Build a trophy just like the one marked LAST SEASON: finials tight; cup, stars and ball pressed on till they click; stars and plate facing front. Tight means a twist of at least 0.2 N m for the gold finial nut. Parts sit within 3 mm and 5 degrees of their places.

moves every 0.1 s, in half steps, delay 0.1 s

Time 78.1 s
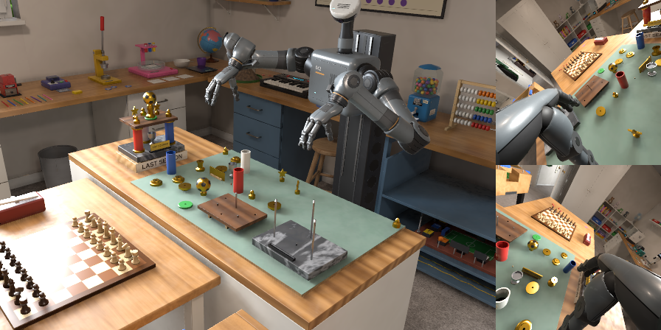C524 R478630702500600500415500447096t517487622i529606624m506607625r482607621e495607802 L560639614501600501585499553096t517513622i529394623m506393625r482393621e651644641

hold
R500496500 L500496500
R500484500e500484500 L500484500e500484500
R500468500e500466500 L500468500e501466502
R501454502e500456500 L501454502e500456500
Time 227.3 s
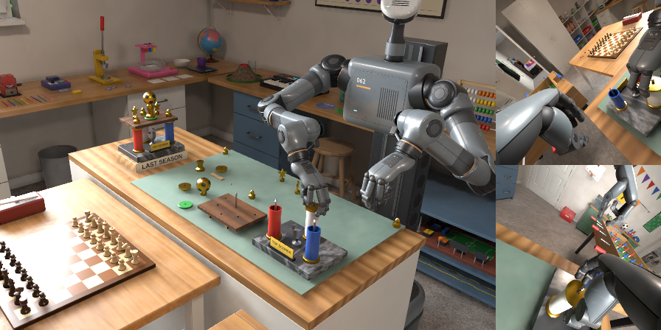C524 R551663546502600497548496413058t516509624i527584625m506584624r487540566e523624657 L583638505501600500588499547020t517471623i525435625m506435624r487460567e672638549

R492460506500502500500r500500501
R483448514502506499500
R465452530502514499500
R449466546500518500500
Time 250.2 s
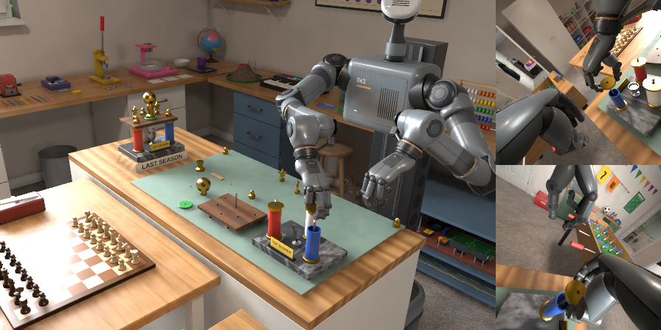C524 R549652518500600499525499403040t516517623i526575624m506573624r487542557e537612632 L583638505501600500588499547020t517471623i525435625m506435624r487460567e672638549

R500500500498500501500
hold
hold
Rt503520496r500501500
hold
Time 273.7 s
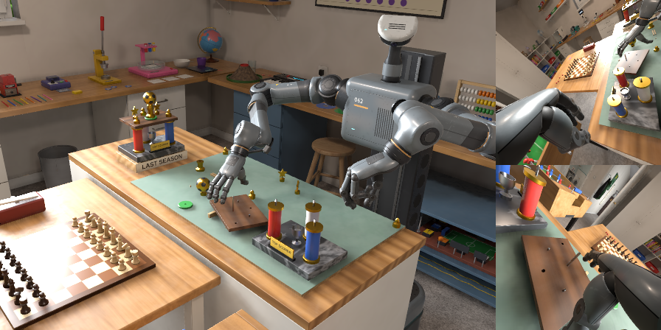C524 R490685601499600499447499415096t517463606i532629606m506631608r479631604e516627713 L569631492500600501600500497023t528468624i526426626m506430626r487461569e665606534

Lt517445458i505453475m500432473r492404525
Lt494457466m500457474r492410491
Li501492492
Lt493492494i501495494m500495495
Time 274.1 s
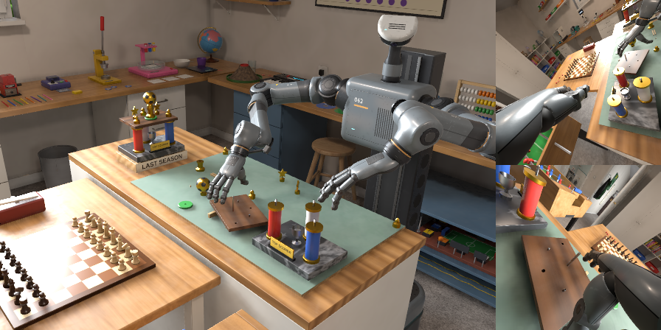C524 R490685601499600499447499415096t517463606i532629606m506631608r479631604e516627713 L569631492500600501600500497033t569407581i533363602m506352607r480372611e665606534

Lt496496498r500496496
Rt507504503i500501499 Lt496497499i500498498
Rt533525511i500504498m500505500r500501500 Lt497498499r500499499
Rt560561504i501509494m500512499r500504499 Lt498499500
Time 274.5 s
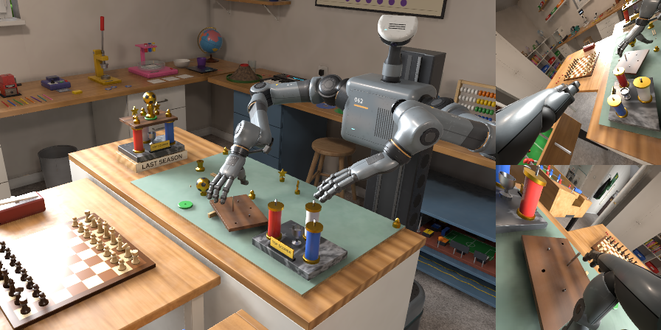C524 R490685601499600499447499415096t522465608i532630606m506631608r479631604e516627713 L569631492500600501600500497028t559397574i533358596m506347602r478356597e665606534

Rt557595483i501510493m500515497r499510496
Rt517608461m500515494r499510495
Rt484580464i500504496r499505497 Lt501500500
Rt472543480r500501499
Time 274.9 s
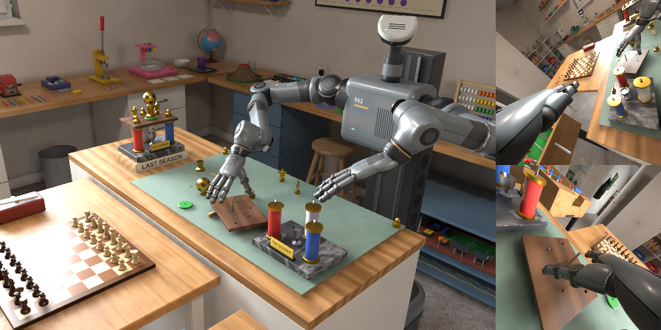C524 R490685601499600499447499415054t585576586i533641598m506651603r478642599e516627713 L569631492500600501600500497028t559397574i533358596m506347602r478356597e665606534

Rt482515494r500502499
Rt490506498r500501500
R500498500502502499500r500502499 L499500506500498500500t498499500
R500496500503504498500 L497502509501494497500
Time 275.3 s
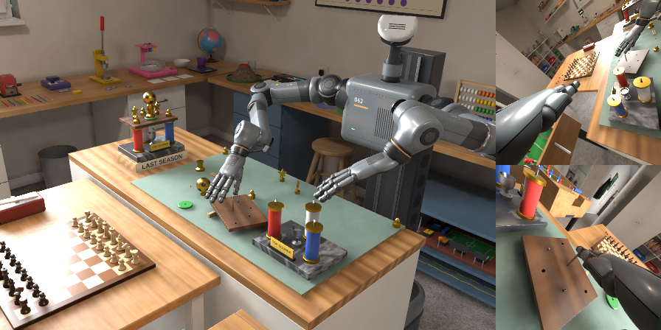C524 R490685601500600499447499415029t560602574i533642597m506653601r478643598e516627713 L569631492500600501600500497029t561398574i533358597m506347602r478356597e666606534

R499492498505510497500 L492504520500488493500
R497490499507518493500 L484506534499482488500t501500500
R496486498511526491500r500500499 L479508545500476486500t501500500
R496482498512530489500r500499500 L475508553503472483500
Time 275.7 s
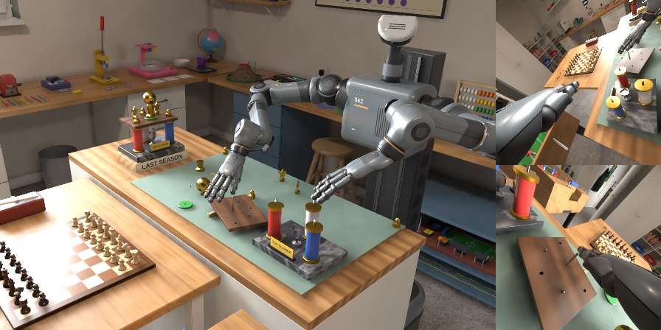C524 R490684601503600503441504420028t559603574i533642597m506653601r478645597e515627710 L567632497506600501600494506028t559397574i533358597m506347602r478356597e665605534

R496480498514532488500 L474508555505470482500
R494482499513532487500 L475512557504468481500t499500500
R494482499510532486500r500501500 L475512557505468482500t498499500
R494482499510532486500 L473510557507468481500
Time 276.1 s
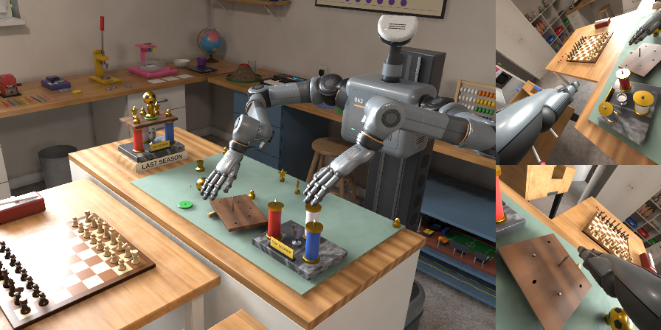C524 R489679601516598511423520440028t559603574i533642597m506653601r478644597e513627702 L562634511520598508593479531028t559397574i533358597m506347602r478356597e659604533

R494480499510532486500 L473510557508468483500e452490500
R496482498509532484500 L474510555509468484500
R496482501508534483500 L476510554511468483500t501500500
R496482501506532484500 L476510554511468483500
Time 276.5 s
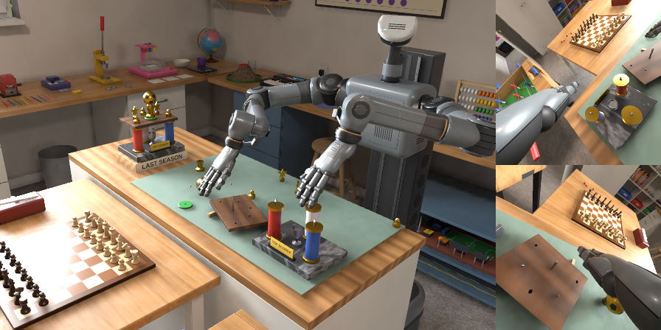C524 R489676601529595512414531460028t559603574i533642597m506653601r478645597e512626697 L557636522528594518581466548028t559397574i533358597m506347602r478356597e651603534

R496482501506532484500e496488476 L474510555512470485500t499500500
R494482502505532482500 L477512556513470487500t497499500
R494482502503532483500 L475510553513468487500
R497482502501532483500 L471508550516468487500t499500500
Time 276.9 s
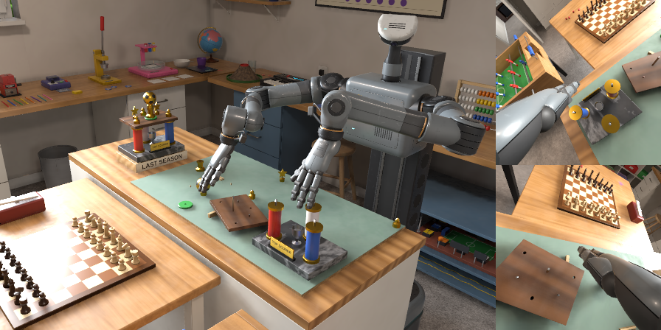C524 R488672601544590507412544484028t559603574i533642597m506653601r478645597e511624692 L552639535533588534562453562028t560397574i533358597m506347602r478356597e641603535

R497482502501532483500 L465504545517468489500
R495482503501532483500 L459500537515468490500t501500500
R494482502498532482500 L452494529516468492500
R495484503498532482500 L450492526518468491500
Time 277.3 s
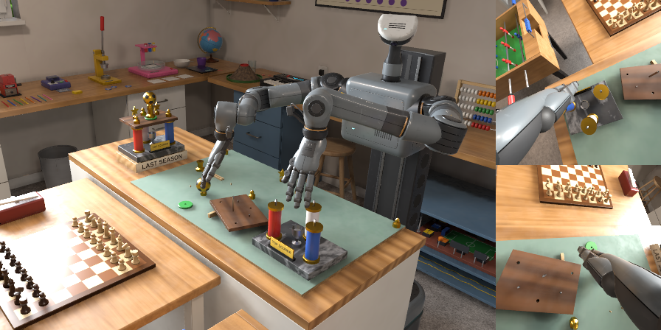C524 R487668601556583495417556506028t559603574i533642597m506653601r478645597e511624690 L544639545530580552540440569028t559397574i533358597m506347602r478356597e630603538

R496486505496532483500 L447490525517468493500
R497488502496532483500 L447492525518468495500
R498492504493532483500 L447490525518468495500
R498496504492534484500 L446490524518468495500
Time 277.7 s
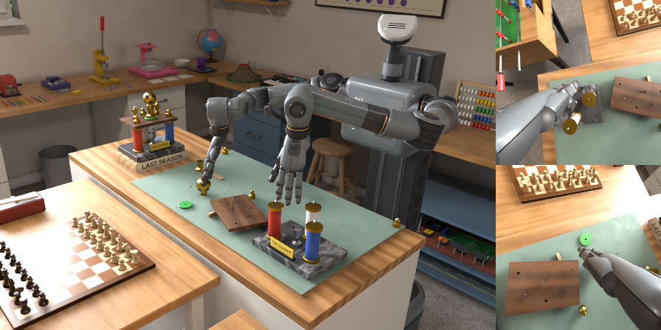C524 R487664601563574478430567524028t559603574i533642597m506653601r478645597e511624690 L532637551520570569519428567028t559397574i533358597m506347602r478356597e617603545

R496498505492534484500 L447490525518468498500
R498498504492532484500 L450492526519468499500
R501498504490532485500 L449492524518468502500
R501500504488532486500 L449494524518468502500
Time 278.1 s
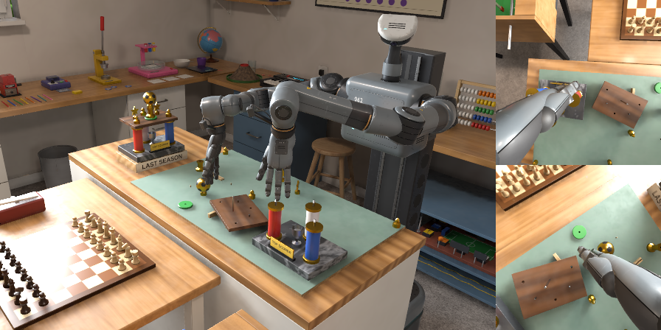C524 R486663601564564457446577535028t559603574i533642597m506653601r478645597e512626695 L520635557503558581501419558028t559397574i533358597m506347602r478356597e607602552

R499500506489532488500 L450504526518468502500
R499500506488532489500 L450518526518468502500e485506517
R499500503487532487500 L453542524517470503500
R501500502485532488500 L460564519513474506500
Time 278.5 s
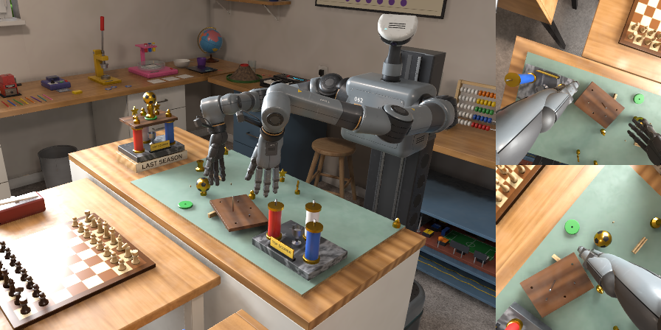C524 R486663602555552434466586539028t559603574i533642597m506653601r478645597e514629704 L506637564479545587488411543028t559397574i533358597m506347602r478356597e601604558

R502502503486532490500e512502543 L469584515511480505500
R501502504487530492500 L479594509507486503500
R499504503488524493500 L487590506504492502500
R501508502489518495500 L493574504501494502500
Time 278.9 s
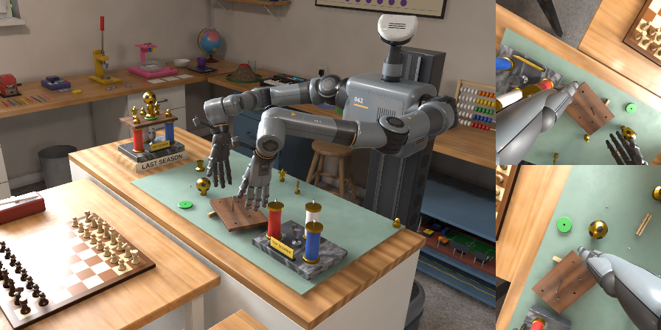C524 R485663602542542419480591537028t559603574i533642597m506653601r478645597e516629711 L500653567467538586485408535028t559397574i533358597m506347602r478356597e601613558

R501508502493512497500 L497550502501496502500
R501506502 L498528501
hold
R500502500 L502502499
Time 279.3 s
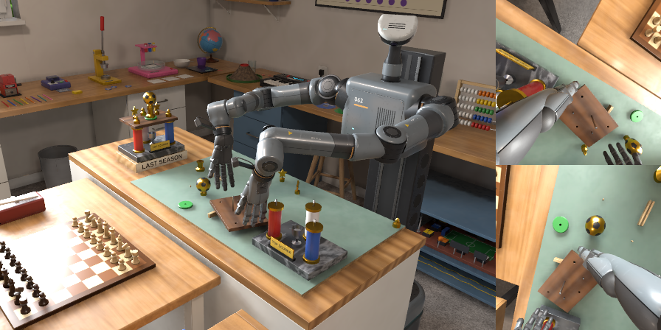C524 R485664602535536414486593533028t559603574i533642597m506653601r478645597e517630714 L499665568465537586486407534028t559397574i533358597m506347602r478356597e601619559

hold
hold
hold
R502506496 L498504501
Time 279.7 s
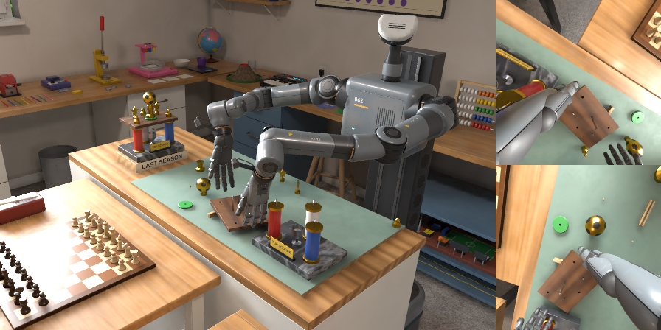C524 R485664602535536414486593533028t559603574i533642597m506653601r478645597e517630714 L499665567465537586486407534028t559397574i533358597m506347602r478356597e601620559

R503514493501502502500 L496512505
R505524489 L494524509501500497500
R506534487 L495532511
R505532489 L495530511
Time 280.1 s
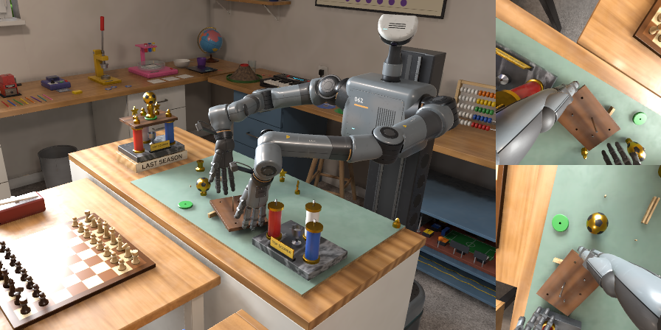C524 R486669599534537414486593534028t559603574i533642597m506653601r478645597e518633713 L498670569465537586484407534028t559397574i533358597m506347602r478356597e599621562

R504524492 L498524508
R503512491 L498514508
R507504488 L495506511
R506502487 L494502513
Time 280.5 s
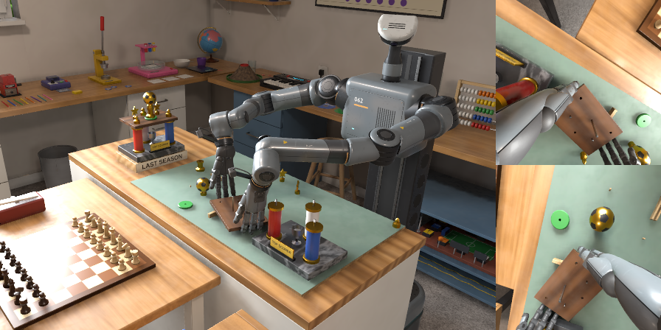C524 R487673598534537414486593534028t559603574i533642597m506653601r478645597e518634712 L497673571465537586484407533028t559397574i533358597m506347602r478356597e599623563

R506502487 L494500516
R507500486 L494500516
R508498483r500497503 L494498516
R508498483499500498500r500497503 L494498516501502502500
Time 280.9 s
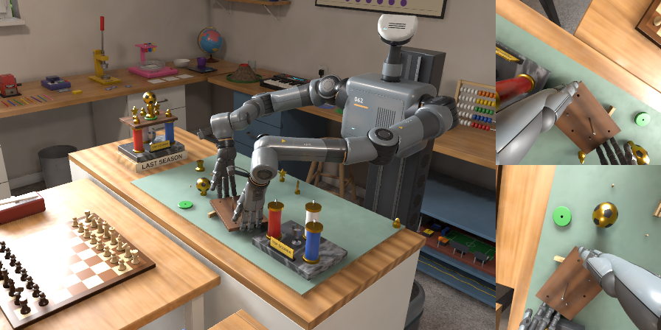C524 R488673595534538414485592535030t559603574i534644594m506654600r478646595e517635709 L496674574465538586484408535030t559397574i534356594m506346600r478354595e598623564

R508498483i500499502r500497502 L494500516
Rm500498502 L494498516r500503504
R505494489i500497504m500498503 L496496515m500503503
R506490491i499495506r501495506 L497492514m500504504
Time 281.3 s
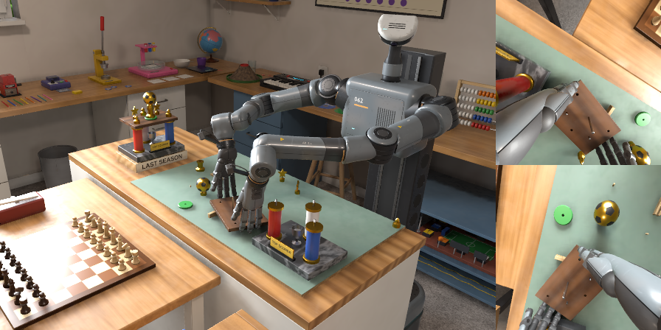C524 R488673594534540415485592537031t559603574i534646592m506655598r478647593e517635708 L496673574466540585484408536031t559397574i534354593m506344598r478353593e597622565

R506484491i499494507m500497504r501494507 L496486512i499504505m500505505
R506480491i499494507m500496505r501494508 L496482512m500504504e501490497
R506478491i499494507 L497480514i499505506r501505505
R508480490i499494507m500496505 L497480514m500503504r501505506
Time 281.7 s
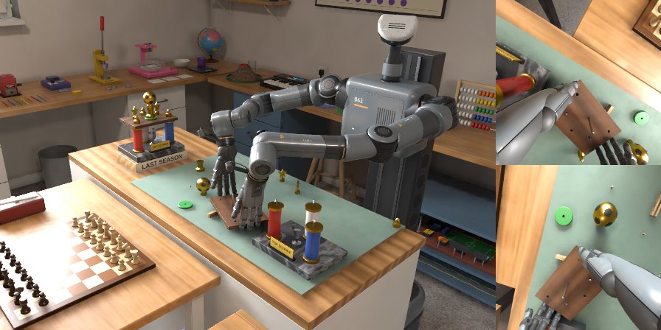C524 R488671594534540415485592537030t559603574i534645594m506654600r478646594e516634708 L496671574466540585484408536030t559397574i534355593m506345598r478353593e597621565

R507484488i499494507 L497486514i499505507r501506507
Ri499493508m500497504 L497490514i499506507r501507508
Rm500497503r501495506 Li499506508m500505506r501508509
R508496490i499493508r501494506 Li499507508m500505506r501509509
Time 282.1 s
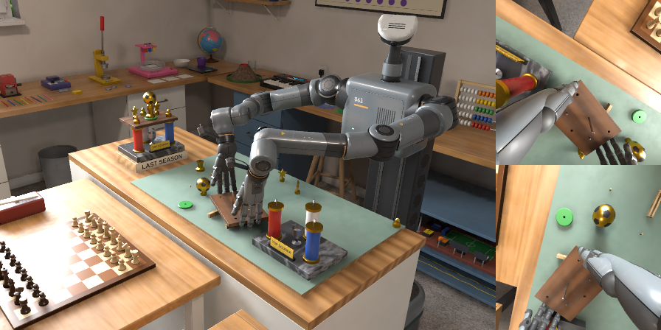C524 R488669594534540415485592537030t559603574i534644595m506654600r478646595e516634707 L496669574466540585484408537030t559397574i534355594m506346599r478354595e598620563

Ri499493508m500496504r501494506 Li499507508m500505507
Ri499493507m500496504r501495506 Li499507508m500505507r501508509
Rm500497502r501495506 Lr501508508
R508494487 Lm500505505r501508509
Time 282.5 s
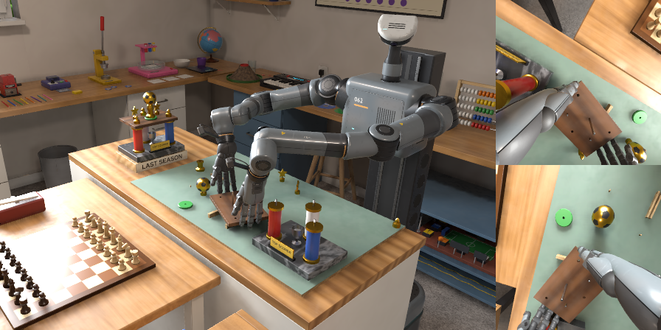C524 R488669594534541415485591538028t559603574i533642597m506652602r478644598e516633708 L496669573466541585483409537029t559397574i533357596m506347601r478355596e598619563

R507488486r501496505 L494492521i499507506m500505505r501508508
R509480484m500498501 L494482521i499507506m500505505
R512464485m500498501r500496504 L494466521i499505504m500503504
R512448485m500498501 L496450522i499505505
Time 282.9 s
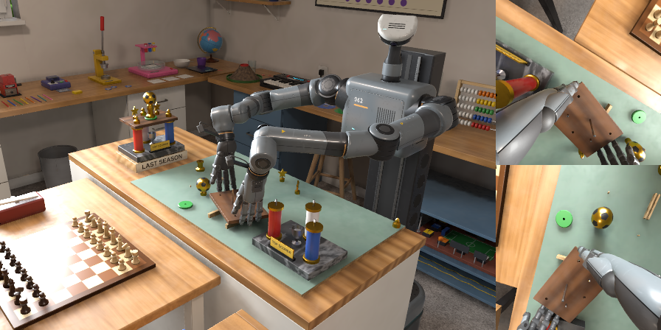C524 R488667595534541415485591539028t559603574i533642596m506653602r478644597e516633707 L496667573466541584483409538027t559397574i533359598m506348603r478357598e598619563

R509432484m500498500r500497503 L496432522i499506505m500503502
R509420484m500499499r501496504 L494420521i499506506m500503502
R510412486m500500498r501494505 L496414519m500503502
R513410484m500498500r501493507 L499412517i499505505m500502501r501506507
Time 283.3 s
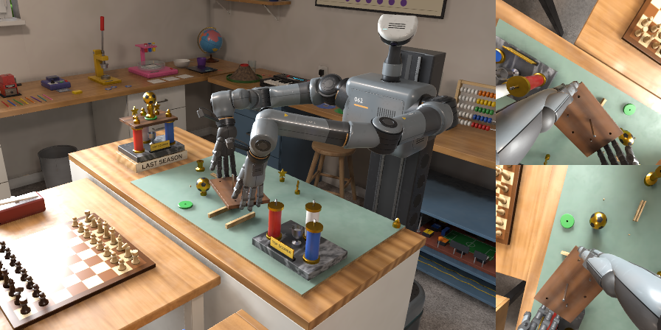C524 R488652594533541415485591538029t559603574i533644595m506653600r478646595e514628706 L496652573466541584483409538026t559397574i533359598m506348603r478357598e598613562

R518416476491496497500m500497501 L507416510509498503500i499505506m500502501
R525428469491494497500m500498501r501492509 L514428503511496505500m500502500r501505505e521472474
R537446454491492497500i499492509 L528446488509494506500i499505505m500501499e539490455
R549462441491488497500m500499502r501493508 L543462474509492506500i500503504m500501498r501505505e558504442
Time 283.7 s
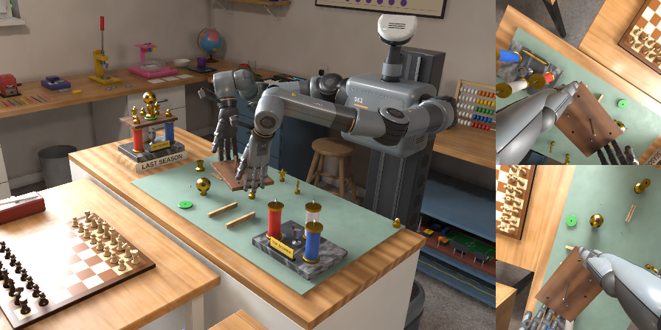C524 R490636592535541416483591538029t559603574i534644594m506652599r478646595e512623702 L499636571463541584482409537027t559397574i533358597m506348603r478356598e600606559

R561476429491486494500i499492510 L557478462511488505500m500502499
R566486422491486494500i499491510m500499503r501493508 L565488457509486503500
R571494419491484497500i499492509e498504439 L569492452508486504500m500501500
R573496418491482497500i499492509m500498503r501492509 L569496452507486507500m500502502
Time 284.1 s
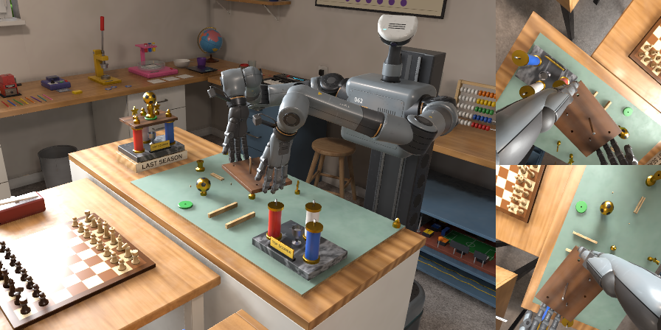C524 R502632578544541420480591536029t559603574i533644596m506653600r478645596e510622691 L512632559455541579479409535029t559397574i534356595m506348599r478355596e615607546

R575496417492484496500i499493508 L572496452507486507500i499506507m500502503
R577498418492484496500m500498503 L571498451508486504500r501508509
R576498419492484496500i499491510r501492509 L566498451508486504500m500502504
R572498421491486494500i499491509 L564500455508486504500m500502504
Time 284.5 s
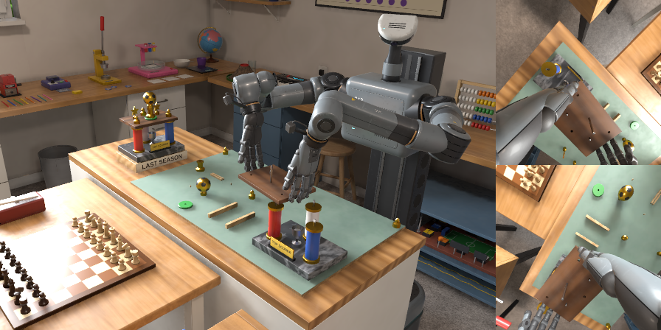C524 R518632561555542427475591533029t559603574i533644596m506653601r478645597e512621672 L531632543445541573475409532029t559397574i534356595m506347599r478354595e638609535

R569502427491488494500m500498503 L559502459507488507500i499507507m500503505
R565506435491490494500r501492508 L551504464507492507500
R557508445491492494500m500499501r501492508 L538506475507496507500r501509510
R549510455i499493506r501492507 L525510483507498507500i499507507m500504505
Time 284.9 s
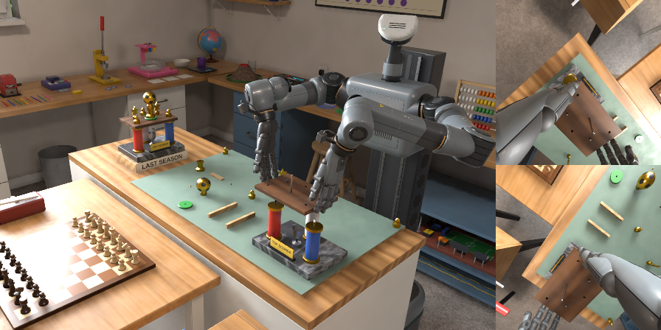C524 R529634549560542432472591531027t559603574i533641599m506651603r478643599e515621660 L544634532439541568472409530029t559397574i534356594m506346600r478354596e651610533

R538506467i499494505m500501500r501493506 L513508494
R529504476i499494505r501494506 L504504502507500507500r501508509
R522502483i499494504m500501499r501494506 L497500509i499507508m500504505
Ri499495503 L492498513i499508508m500504506r501508508
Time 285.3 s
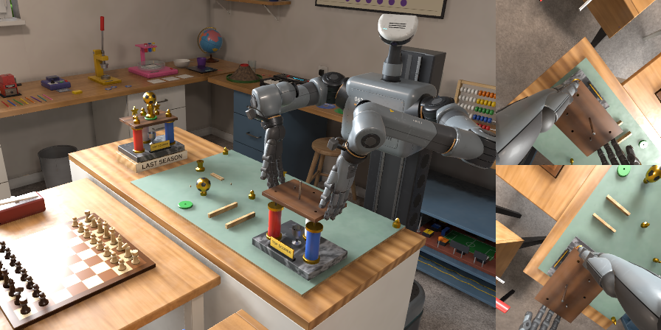C524 R532635545560542432471591530028t559603574i533641598m506653602r478643598e516621657 L547636529439541568472409530029t559397574i533356594m506346600r478355596e654610533

R518498491493498493500i499496503m500499500r501494507
R515496490i499494504m500500499 Li499508508m500504504
Ri499496503m500499501 Li499508508m500507507r501509509
Ri499496504r501492508 Li499508508m500503503r501509508
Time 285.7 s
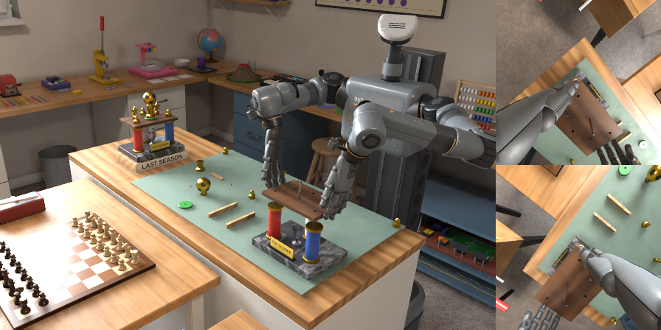C524 R533636545560542432471591531030t559603574i534644593m506654599r478647594e517621657 L547636529439541568472409530027t559397574i533359597m506348603r478357598e654610533

Ri499493508r501490510 Li499508508r501508507
hold
R515496490i499492510m500497504 Li499506507m500501500r501506506
Rm500497504r501490511 Lm500501500r501505505
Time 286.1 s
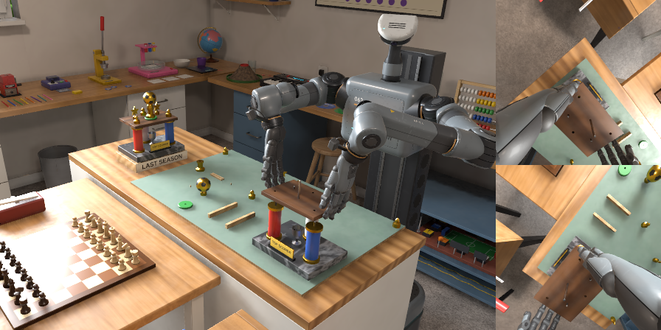C524 R533636545561542432471591531030t559603574i534644593m506655599r478646594e517621656 L547636528439541568472409530026t559397574i533360598m506349604r478358599e654610533

Rr501490511 L490498514i499505505m500501500
R516498485493502490500i499491510m500496504r501489511 L491500508512502504500i499504504m500501499
R518500481497502488500i499493508r501489511 L492502506514502503500m500501499r501505505
R518500481i499492509m500497504r501489511 L491502508512502504500i499504504m500501499
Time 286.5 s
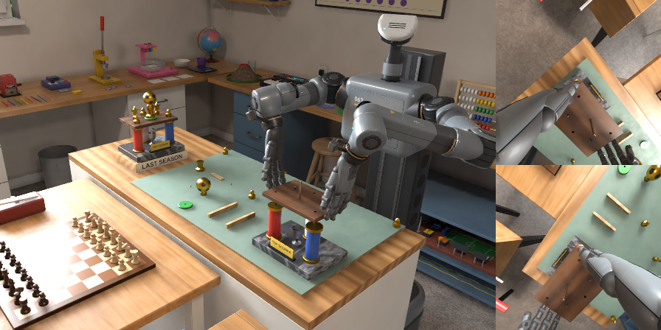C524 R533636545561542432473591532029t559603574i533643595m506653601r478645596e517621656 L548636528440541569471409529027t559397574i533358597m506348603r478357598e654611533

Ri499492509 Lm500502499r501505506
Rr501489511 Li499504505m500502499
Rm500497503 L489496517507500507500
R513496491493500493500i499492508m500496504 Lm500499497
